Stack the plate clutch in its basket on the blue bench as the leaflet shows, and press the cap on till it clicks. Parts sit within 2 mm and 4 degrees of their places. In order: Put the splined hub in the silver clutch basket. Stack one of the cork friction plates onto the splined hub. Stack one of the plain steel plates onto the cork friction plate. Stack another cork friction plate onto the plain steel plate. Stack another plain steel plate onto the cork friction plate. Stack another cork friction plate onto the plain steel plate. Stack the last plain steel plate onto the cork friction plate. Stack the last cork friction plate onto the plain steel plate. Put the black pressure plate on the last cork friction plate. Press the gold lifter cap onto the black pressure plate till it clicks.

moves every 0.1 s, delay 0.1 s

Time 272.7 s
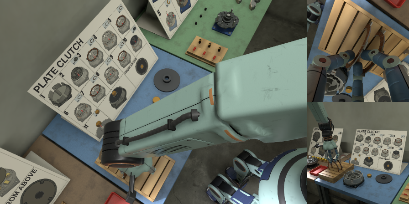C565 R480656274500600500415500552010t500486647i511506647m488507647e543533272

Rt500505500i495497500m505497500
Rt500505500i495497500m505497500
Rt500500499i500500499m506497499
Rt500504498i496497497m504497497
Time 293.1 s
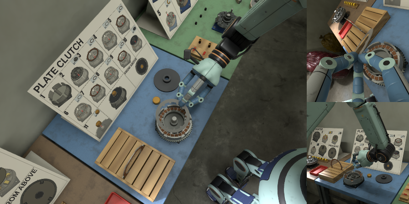C565 R515646317432540438514590542000t500492647i505505646m494505646e571544322

R508517500487514501500
R504519499488513501500
R501518499490512501500
R501515499491510500500
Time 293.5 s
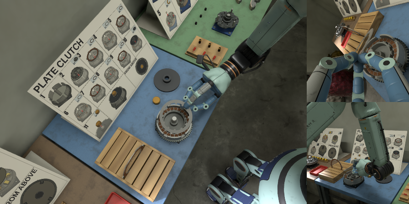C565 R518654317419527447519596521000t500492647i505505646m494505646e572553331

R501511499493507500500
R501508500496505500500
R500504500498503500500
hold
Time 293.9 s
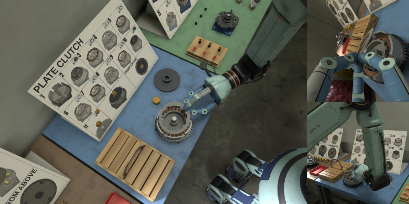C565 R518658317415523453520597511000t500492647i505505646m494505646e572558333

hold
hold
R500501500500500501500
R500503499500500502500
R501506499499500503500
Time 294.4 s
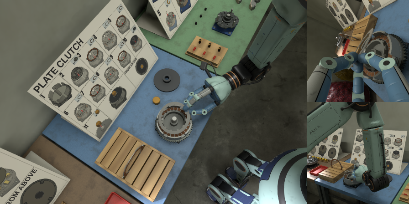C565 R518658317414522454519598510000t500492647i505505646m494505646e572559334

R501508499499501503500
R501509500499501503500
R500509500500500503500
R500509500500500502500
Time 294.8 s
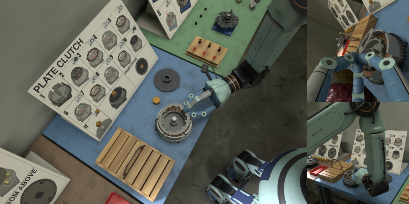C565 R518661317413518455515598509000t500492647i505505646m494505646e572564337

R500508500
R500506500
R500504500
hold
